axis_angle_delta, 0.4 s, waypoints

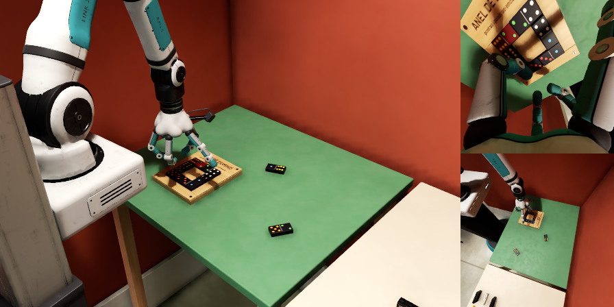R 423 90 852, -1 0 -100, -99 13 1, 36, tips 0 -26 132, 113 -36 129, 15 21 132, -15 21 133, -112 -36 130. Base. Camera -300 -720 1535, 64 55 -53, 63 -77 -3

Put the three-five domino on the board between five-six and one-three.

position: -0.2 -2.5 2.4; rotation: -0.01 0.01 -1.00 6.2; gripper: 5.7; thumb: 0.0 -1.1 0.7; index: 0.0 0.0 0.0; middle: 0.7 1.0 0.8; ring: -0.8 1.0 0.8; little: -0.2 -0.1 -0.2
base: 0.0 0.0 0.0
